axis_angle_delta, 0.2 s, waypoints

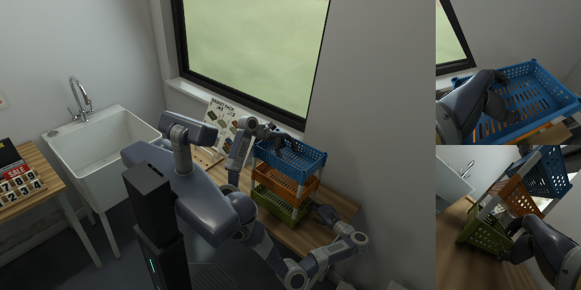R 495 -301 90, 27 67 -69, 12 69 71, 40, tips 15 19 124, 24 74 125, 6 74 125, -10 40 66, -21 39 59. L 494 -130 347, 2 -58 -82, -100 7 -7, 76, tips 15 -2 124, 24 -92 125, 7 -92 125, -10 -40 66, -21 -39 59. Base. Camera -365 -600 1138, 54 58 -62, 72 -70 -3

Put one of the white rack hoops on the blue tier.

right position: -1.1 -2.8 1.1; rotation: 0.02 0.00 -1.00 7.9; gripper: 4.0; thumb: 0.0 0.0 0.0; index: 0.0 0.0 0.0; middle: 0.0 0.0 0.0; ring: 0.0 0.0 0.0; little: 0.0 0.0 0.0
left position: 0.0 0.0 0.0; gripper: 7.5; thumb: 0.0 -0.1 0.1; index: 0.0 0.2 0.0; middle: 0.0 0.1 0.0; ring: 0.0 0.0 -0.1; little: 0.0 0.0 0.0
base: 0.0 0.0 0.0
